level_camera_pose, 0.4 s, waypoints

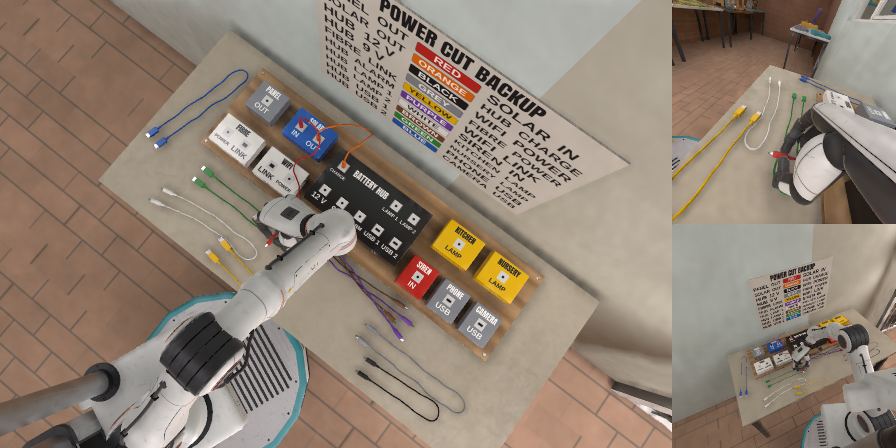R -172 1252 148, -23 94 -25, -73 0 68, 0, tips 24 52 154, 27 79 157, 9 64 89, -15 61 79, -31 59 72. Base. Camera 1277, 0 99 15, 100 0 0
R457813287477594475427500568000t500500500i500500500m500500500r500500500l500500500 B500500500

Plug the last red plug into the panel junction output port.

R458789298480596519438473573000t501507497i500493496r500501499l501500501
